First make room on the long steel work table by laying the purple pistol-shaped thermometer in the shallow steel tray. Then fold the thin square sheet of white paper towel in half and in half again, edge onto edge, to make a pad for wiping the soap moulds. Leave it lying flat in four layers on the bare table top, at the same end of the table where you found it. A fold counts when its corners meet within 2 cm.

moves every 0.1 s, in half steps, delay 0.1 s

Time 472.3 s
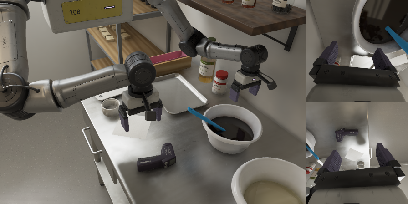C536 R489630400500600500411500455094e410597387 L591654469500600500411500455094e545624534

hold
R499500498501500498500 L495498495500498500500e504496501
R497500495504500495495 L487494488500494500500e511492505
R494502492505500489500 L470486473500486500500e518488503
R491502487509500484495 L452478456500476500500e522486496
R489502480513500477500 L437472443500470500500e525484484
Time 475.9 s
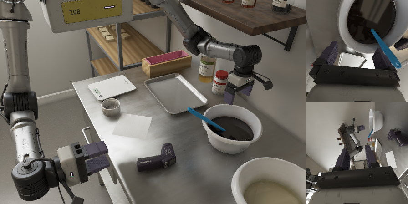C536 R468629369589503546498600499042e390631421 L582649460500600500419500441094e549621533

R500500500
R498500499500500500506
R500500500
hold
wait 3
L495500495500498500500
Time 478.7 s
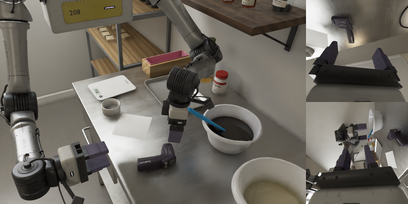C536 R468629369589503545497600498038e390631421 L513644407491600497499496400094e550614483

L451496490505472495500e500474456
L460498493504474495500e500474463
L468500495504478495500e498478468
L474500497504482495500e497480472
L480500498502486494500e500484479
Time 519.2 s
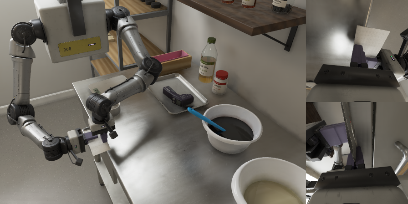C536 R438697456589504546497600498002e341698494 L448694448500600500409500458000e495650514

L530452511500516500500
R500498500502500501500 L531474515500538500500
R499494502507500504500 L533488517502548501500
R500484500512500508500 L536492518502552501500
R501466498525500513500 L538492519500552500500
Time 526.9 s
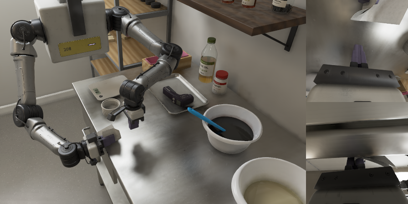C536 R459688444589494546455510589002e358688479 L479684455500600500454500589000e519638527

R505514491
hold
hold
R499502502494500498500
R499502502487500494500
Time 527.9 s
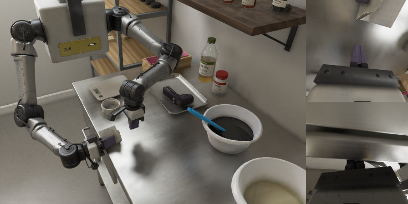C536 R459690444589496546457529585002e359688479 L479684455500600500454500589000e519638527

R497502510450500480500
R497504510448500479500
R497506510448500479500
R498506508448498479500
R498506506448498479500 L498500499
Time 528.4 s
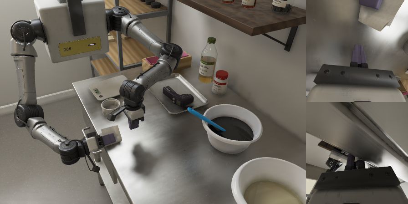C536 R458691447589502546469577556002e357691482 L479684455500600500454500589000e519638527

R498508506448498479500 L491502493
R498510506450496480500 L482502489
R499510504453496481500 L468504481
R501510502459496482500 L459506474
R499508502470498488500 L465506478
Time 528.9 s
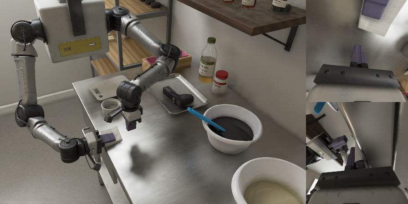C536 R458693449588507546486598512002e357692483 L475685453500600500454500589000e515638524

R499506502481500493500 L475502487
L487500494
hold
hold
hold
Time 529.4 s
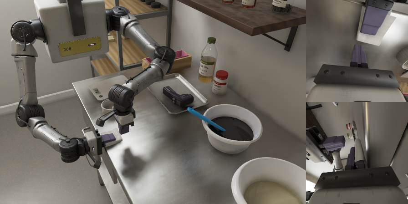C536 R458693449589508546493600496002e358692484 L469685449500600500454500589000e510639520

L498512499
L495526496
L491540495
L488546497
L494542498
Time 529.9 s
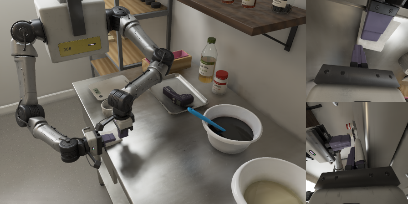C536 R458693449589508546493600496002e358692484 L468690448500600500454500589000e509641519

R500504500499500502514 L498530499
R500500500500500500506 L499520502
R500496500
hold
R498500499502500501507
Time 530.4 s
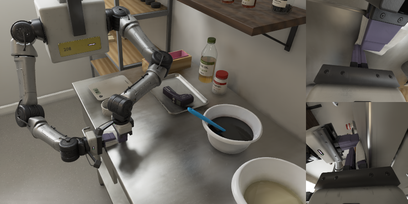C536 R458693449588509546492600495006e357692484 L467696448499600499454500589000e507644519

R496494499
R494492498
R485492494
R475492487501500496510
R453498476504500495500 L503508503
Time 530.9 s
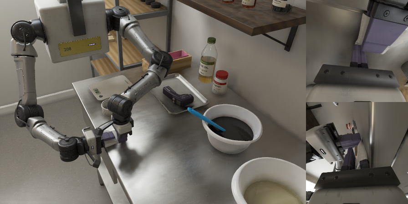C536 R457692448588509546492600496017e357692483 L467696448499600499454500589000e507645519

R436498468504500493500
R422492460504502495500
R418486459503500497500e460496495 L500500500
R423482462 L499488498
R436482468 L497472495e500478492
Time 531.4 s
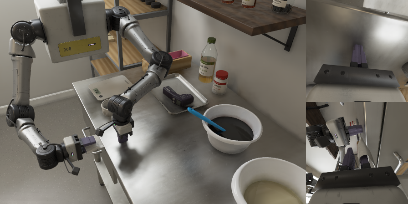C536 R438690439589504546497600498017e347691482 L467697448500600500454500589000e507645519

R455484475 L491448487
R471490484 L481438478
R488496492 L454464471
R496500499 L433506471
L446538485
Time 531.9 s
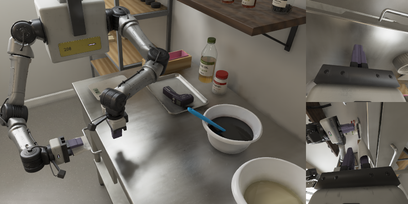C536 R429687434589504546497600499017e341689480 L460686443500600500454500589000e503638514

L475552501
L496546507
L501534502
L501518498
L500506500
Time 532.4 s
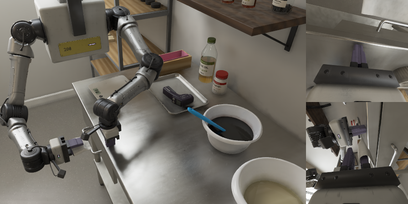C536 R429687434589504546497600499017e341689480 L455697442500600500454500589000e496644512

hold
hold
R500500500500500500483 L502494501
L506480502
L515456506
L527444514e537468510
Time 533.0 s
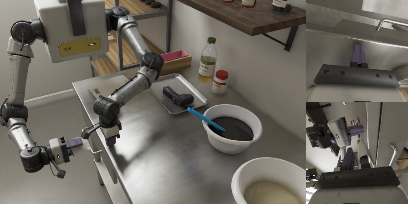C536 R429687434589504546497600499013e342689480 L455694443500600500454500589000e497643513

L551452525
L571468536
L574480539
L565486535
L545492523
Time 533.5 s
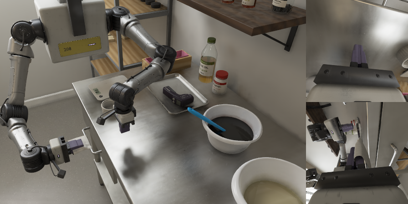C536 R429687434589504546497600499002e342689480 L469684450500600500454500589000e511638520

L527496514
L513498506
hold
L500500500
hold
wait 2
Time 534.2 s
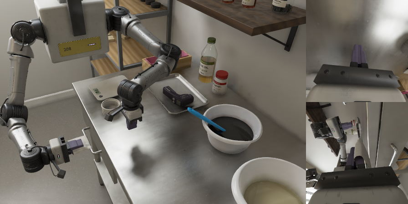C536 R429687434589504546497600499002e342689480 L477683453500600500454500589000e517638525

R511494505
R525488513
R549484526
R571484536
R587492545
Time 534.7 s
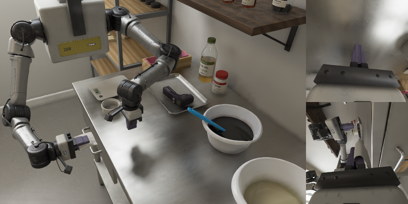C536 R435685437589504546497600499002e344689480 L476683453500600500454500589000e517638525

R590500548 L500500500
R578508540 L495502496
R560516531 L486506492
R534528518497502503500 L475508485
R514540508496502507500 L468510481
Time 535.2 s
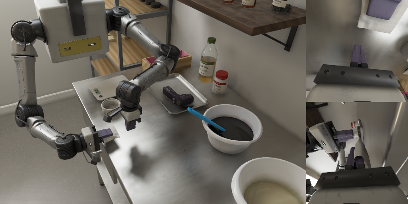C536 R457686449589504546497600498002e357692483 L475684452500600500454500589000e516638524

R502538501496500507500 L472510482
R499530498 L482506489
R500516500499500502500 L493502494
hold
R500502500
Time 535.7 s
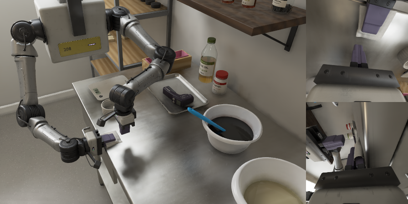C536 R458693449589508546493600496002e358692484 L470685449500600500454500589000e511639520

hold
R500502500500500500514 L500502500
R500498500500500500508 L496512499
R500494500 L491524495
L485538494e485514494
L485546494e483516493
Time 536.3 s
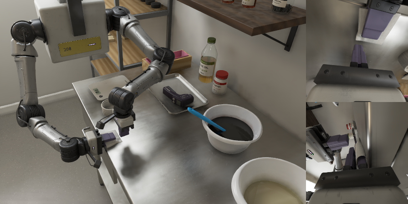C536 R458693449589508546493600496008e358692484 L469688448500600500454500589000e509640519

L492544498
L496532499
L500518500
hold
hold
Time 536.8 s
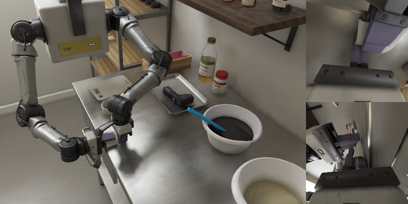C536 R458693449589509546492600496009e358692484 L467696447499600500454500589000e507644519

R498500501500500500506
R490498499
R480496497
R466496488501500498500
R452496480501500498500
R446498477501500496500
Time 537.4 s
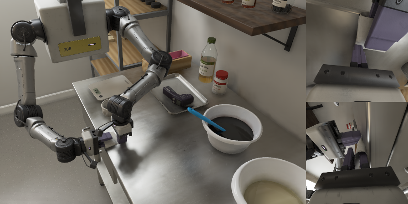C536 R454692447589508546493600496015e355692484 L466697447499600499454500589000e506644519

R452498478
R463500483503500497500
R476498489
R488500497
hold
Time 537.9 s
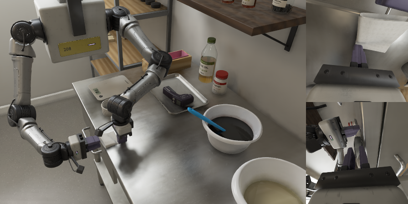C536 R443692442589505546495600498015e349692483 L466697447499600499454500589000e507644519

hold
hold
R493498496 L501498502
R484494491 L502484501
R466490482501500498500 L502460494
R453486474 L493442488
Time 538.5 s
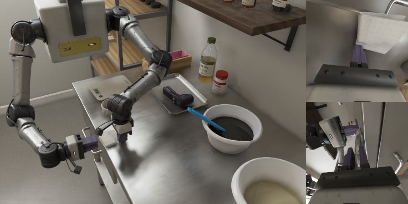C536 R441691441589505546495600498015e347691482 L467694447499600500454500589000e507643519

R445484472 L468450474
R447484473501500498500 L443474467
R460488480 L442508476
R476494489 L461536491
R493498496 L485546502
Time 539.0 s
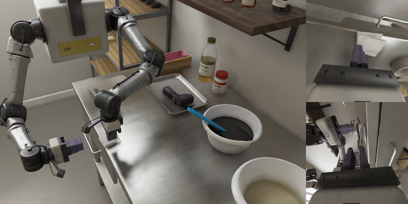C536 R428687434589504546497600498015e340689480 L456688441499600500454500589000e499639512

R500500500 L495542503
L500534500e496510501
L501524498
L500514500
hold
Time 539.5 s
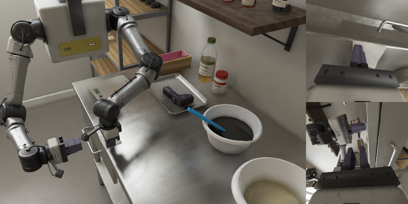C536 R427687434589504546497600498015e339688480 L455697441500600500454500589000e496643512

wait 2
L499494502
L501480502
L503456505500496500500
L504442507500490500500
L504458507500470500500
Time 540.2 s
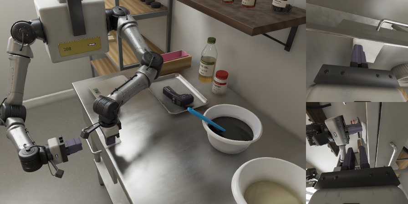C536 R427687434589504546497600498015e339688480 L455692442500600500453500588000e497641512

L504482509500450500500
L501494511500442500500
L504496509500440500500e509500505
L504498509500440500500
L505498512500440500500
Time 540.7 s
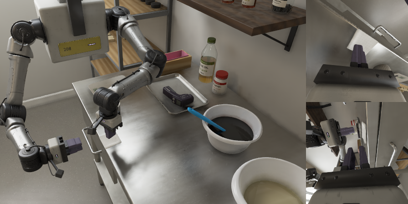C536 R427687434589504546497600498015e339689480 L456686444500600500420500560000e500640513

L504500514502440501500
L504502516502440501500
L503500513500440500500
L503500511500440500500
L503502511500440500500
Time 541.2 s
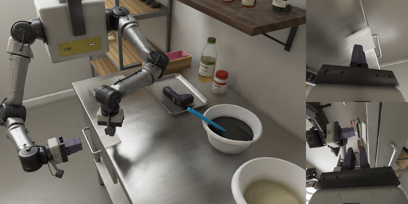C536 R427687434589504546497600498015e339689480 L457685448500600500400500507000e503643516

L503506511500440500500
L505512512500448500500e507512510
L504522514500458500500
L504536509500476500500
L501548504
